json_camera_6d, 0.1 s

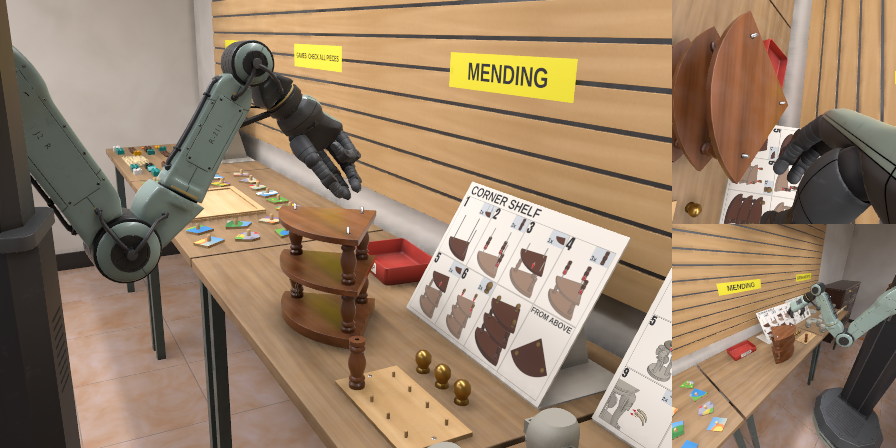R 11 -63 1130, 54 83 -12, 34 -9 94, 43, tips 20 25 149, 31 87 150, 8 87 150, -13 48 79. Base. Camera 576, 0 -96 -29
{"arm": {"position": [0.011, -0.063, 1.130], "rotation": [-0.768, 0.547, 0.334, 0.341, -0.092, 0.935], "gripper": 0.043, "thumb": [0.020, 0.025, 0.149], "index": [0.031, 0.087, 0.150], "middle": [0.008, 0.087, 0.150], "ring": [-0.013, 0.048, 0.079]}, "base": [0.000, 0.000, 0.000]}

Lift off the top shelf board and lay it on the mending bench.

{"arm": {"position": [-0.001, -0.064, 1.131], "rotation": [-0.744, 0.636, 0.206, 0.247, -0.025, 0.969], "gripper": 0.043, "thumb": [0.020, 0.025, 0.149], "index": [0.031, 0.086, 0.150], "middle": [0.008, 0.087, 0.150], "ring": [-0.013, 0.048, 0.079]}, "base": [0.000, 0.000, 0.000]}
